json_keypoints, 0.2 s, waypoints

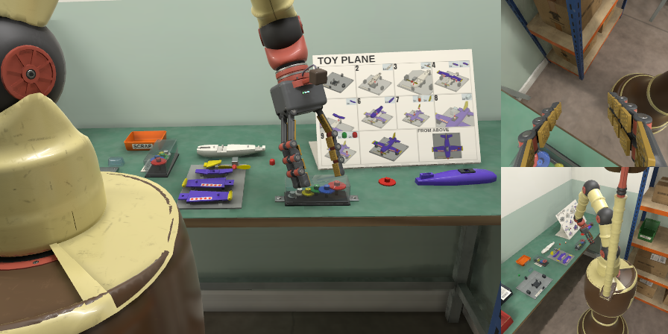R 326 -395 138, -42 -21 -88, -46 89 1, 76. Camera -452 -251 525, 90 -2 -43, -3 -100 -4
{"arm": {"points": [376.9, -368.9, 243.7, 348.3, -437.0, 137.6, 303.7, -352.0, 138.5]}}

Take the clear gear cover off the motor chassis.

{"arm": {"points": [415.7, -343.7, 228.6, 400.8, -426.4, 130.3, 333.3, -358.1, 130.1]}}
